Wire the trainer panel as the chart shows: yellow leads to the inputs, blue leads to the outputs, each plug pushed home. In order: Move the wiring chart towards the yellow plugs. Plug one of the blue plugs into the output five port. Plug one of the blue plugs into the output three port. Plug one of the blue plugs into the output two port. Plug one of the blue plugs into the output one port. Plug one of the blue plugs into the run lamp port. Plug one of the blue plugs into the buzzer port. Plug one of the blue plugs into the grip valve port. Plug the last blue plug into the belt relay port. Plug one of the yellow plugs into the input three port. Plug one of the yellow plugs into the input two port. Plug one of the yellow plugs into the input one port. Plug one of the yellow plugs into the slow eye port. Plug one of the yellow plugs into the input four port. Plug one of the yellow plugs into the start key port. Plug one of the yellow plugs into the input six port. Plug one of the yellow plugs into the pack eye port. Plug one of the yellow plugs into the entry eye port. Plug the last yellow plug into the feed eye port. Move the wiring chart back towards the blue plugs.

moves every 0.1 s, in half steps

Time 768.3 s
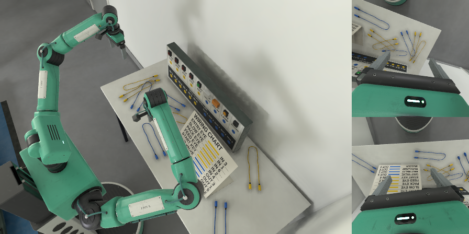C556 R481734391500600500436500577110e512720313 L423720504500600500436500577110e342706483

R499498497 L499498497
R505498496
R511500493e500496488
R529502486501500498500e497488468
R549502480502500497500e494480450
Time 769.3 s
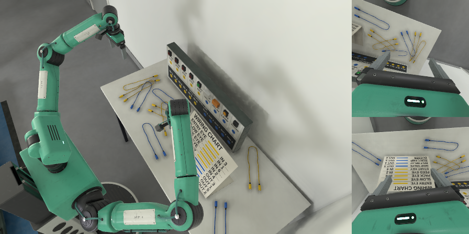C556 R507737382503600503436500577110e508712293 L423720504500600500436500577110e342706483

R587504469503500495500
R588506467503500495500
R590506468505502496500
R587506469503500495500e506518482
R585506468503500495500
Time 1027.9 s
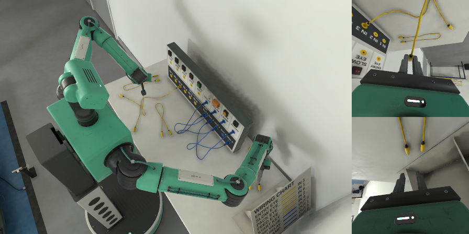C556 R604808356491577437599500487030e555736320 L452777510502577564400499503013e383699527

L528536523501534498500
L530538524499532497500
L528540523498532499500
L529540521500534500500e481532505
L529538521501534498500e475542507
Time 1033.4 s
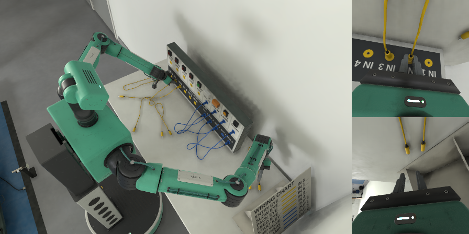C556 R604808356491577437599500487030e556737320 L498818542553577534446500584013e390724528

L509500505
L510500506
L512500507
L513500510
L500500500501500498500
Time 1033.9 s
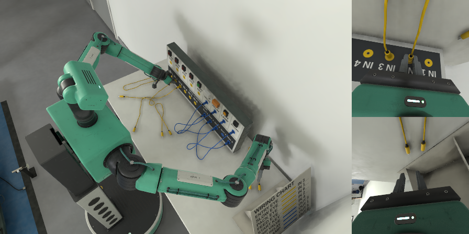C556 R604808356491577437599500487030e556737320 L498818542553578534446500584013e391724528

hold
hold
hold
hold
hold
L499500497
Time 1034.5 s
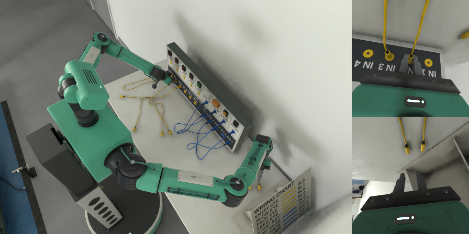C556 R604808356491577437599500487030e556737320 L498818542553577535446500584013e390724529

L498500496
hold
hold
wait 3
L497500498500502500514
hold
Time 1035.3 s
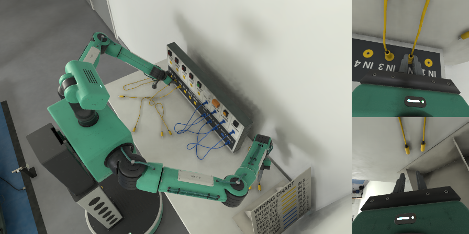C556 R604808356491577437599500487030e556737320 L498818542554577535446500584016e390725529

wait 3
L498498499
hold
hold
L493490496500498500500
L488480493
L476464486500498500500
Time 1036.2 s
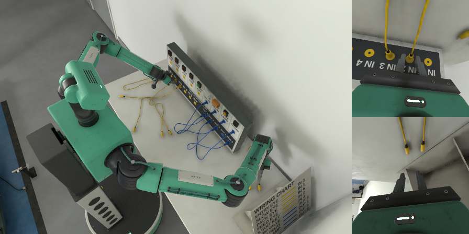C556 R604808356491577437599500487030e556737320 L497817541554577535446500584027e388724529

L465454477
L452446470
L443446467
L436454475500504500500
L434464487498506499505
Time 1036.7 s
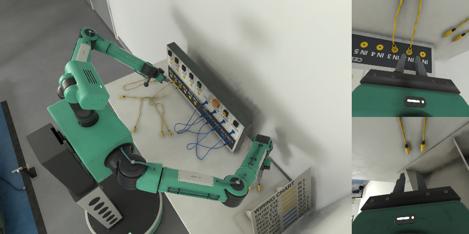C556 R604808356491577437599500487030e555737320 L484803534554577535446500584027e373718529

L434472510498512499500e414496492
L435478532500518500500e412504488
L438488552500520500500
L443494559500522500500e435498485
L460510562500520500500
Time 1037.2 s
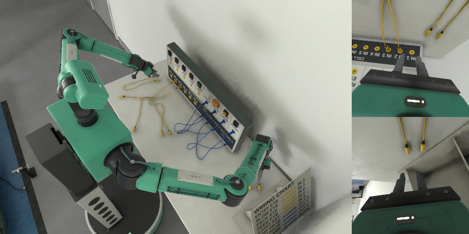C556 R604808356491577437599500487030e555736320 L468799543558577525460500592032e351717526

L480520558501518498500
L500530553501516498503
L509536544500512500500
L511530529500506500500
L509518517500504500496
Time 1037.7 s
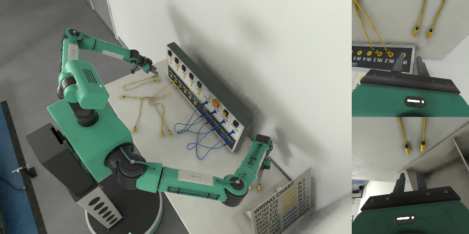C556 R604808356491577437599500487030e556736320 L467807556562577518471501596035e355717527

L503506506
hold
hold
hold
hold
L498504499
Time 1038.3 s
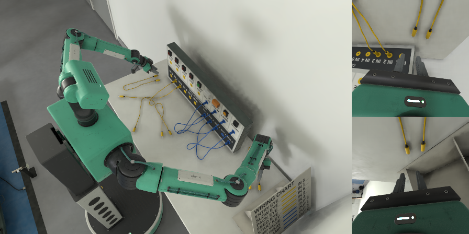C556 R604808356491577437599500487030e556736320 L468808557562577517472501596031e356718527

L497512498
L497524498
L497534501502500501503
L498542499
L499546497503500499496
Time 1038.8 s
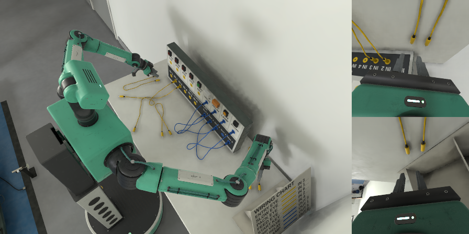C556 R604808356491577437599500487030e556736320 L468817557562577518472500596033e359720528

L498546499
L498546499
L498542499500500500500
L498536496
L497526498
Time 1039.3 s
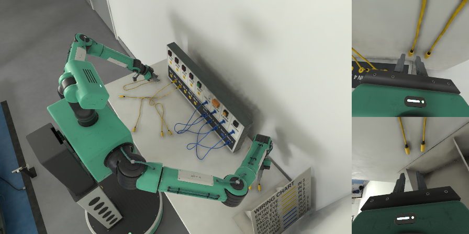C556 R604808356491577437599500487030e555736320 L467828558562577518472500596029e363727528

L497514498
L498506499
hold
hold
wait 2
L499500495
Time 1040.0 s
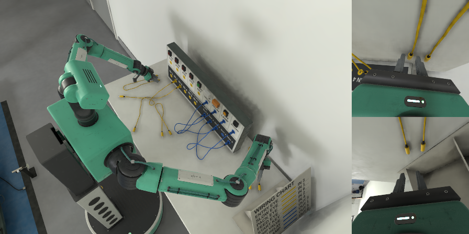C556 R604808356491577437599500487030e556736320 L467830558562576518472499596029e364728528

L499502495
hold
L499502497
L499502497
L499502497
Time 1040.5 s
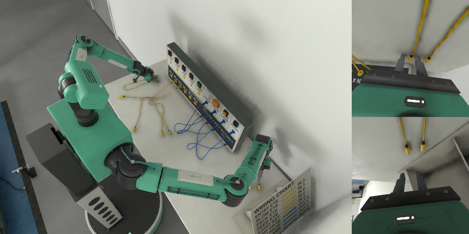C556 R604808356491577437599500487030e555736320 L467831557562577518472499596029e364729528

hold
L499502497
L499504497
L499498497
hold
hold
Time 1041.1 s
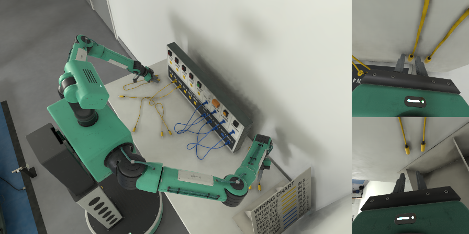C556 R604808356491577437599500487030e556736320 L467831557562577518472500596029e364729528

hold
hold
hold
L499498497500500500494
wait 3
L498496499500500500477
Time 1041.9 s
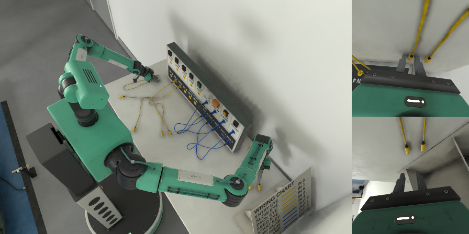C556 R604808356491577437599500487030e556736320 L468831557562577518472500596023e364729528

hold
L498498496
hold
hold
L499498497
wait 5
L500498496
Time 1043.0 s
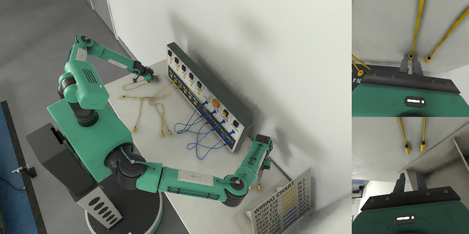C556 R604808356491577437599500487030e556736320 L467831557562577518472500596013e364729528

hold
L499498497
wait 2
L499494497
L497486498
L498474496
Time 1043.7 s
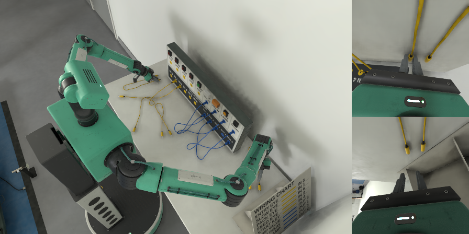C556 R604808356491577437599500487030e555736320 L467830557562577518472500596013e364728528

L500462496
L508458491500494500500
L514464483500488500500
L523474476500484500500
L532482472500478500500
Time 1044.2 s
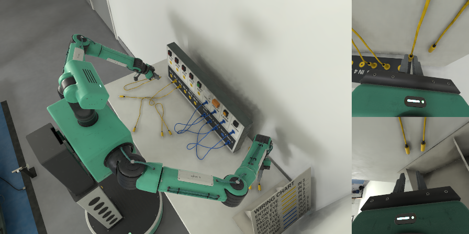C556 R604808356491577437599500487030e556736320 L471821554560577522465500594013e360728528

L538484471501474498500
L538484471501476498500
L537486480501480498500
L536490490500484500500
L529494498
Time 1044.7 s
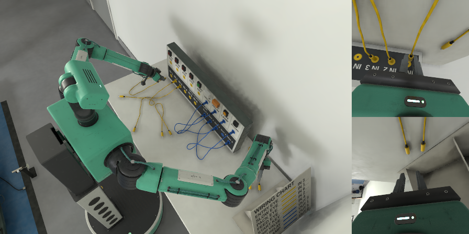C556 R604808356491577437599500487030e556736320 L481818549555576534448500585013e367734528

L519496504
L509496505501498498500
hold
hold
hold
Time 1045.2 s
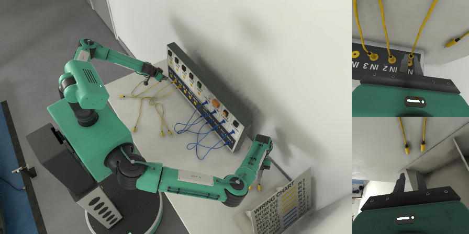C556 R604808356491577437599500487030e555736320 L483818550555576535446500584013e369734528

hold
hold
hold
L497498501
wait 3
L501498503
L503498506
